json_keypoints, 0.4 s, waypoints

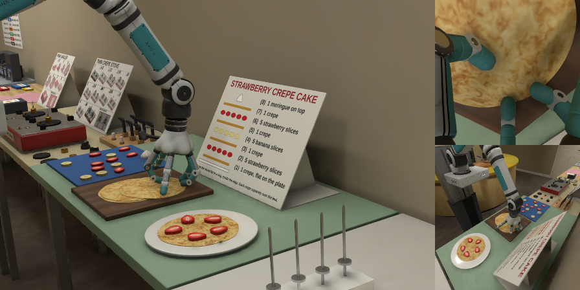R 600 -72 21, -12 7 -99, 86 -50 -14, 49, tips 0 -32 132, 113 -37 129, 19 27 133, -18 27 133, -113 -37 129. Base. Camera -313 -1355 544, 62 74 -26, 75 -65 -6
{"arm": {"points": [614.1, -79.8, 139.5, 570.3, -54.6, 25.3, 629.4, -88.9, 15.9], "thumb": [0.0, -32.0, 132.5], "index": [112.8, -36.6, 129.2], "middle": [19.1, 27.1, 133.2], "ring": [-18.5, 26.6, 133.1], "little": [-112.8, -36.7, 129.1]}, "base": [0.0, 0.0, 0.000]}

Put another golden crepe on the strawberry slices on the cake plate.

{"arm": {"points": [617.6, -81.8, 136.6, 587.8, -63.8, 16.8, 646.9, -98.2, 16.5], "thumb": [0.0, -31.9, 133.3], "index": [113.2, -36.8, 129.1], "middle": [19.1, 26.1, 133.2], "ring": [-18.8, 26.7, 132.7], "little": [-112.9, -37.0, 129.8]}, "base": [-0.4, -0.2, 0.000]}
